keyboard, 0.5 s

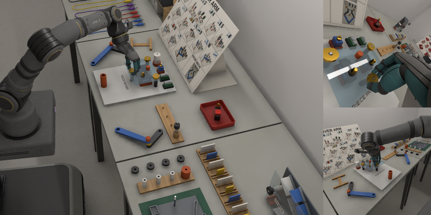R -70 1069 1269, 0 100 0, 64 0 -77, 18, tips 11 21 104, 17 53 105, 3 52 105. Camera 1134, 3 71 71, 100 -4 0

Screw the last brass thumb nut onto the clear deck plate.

> e4 x15
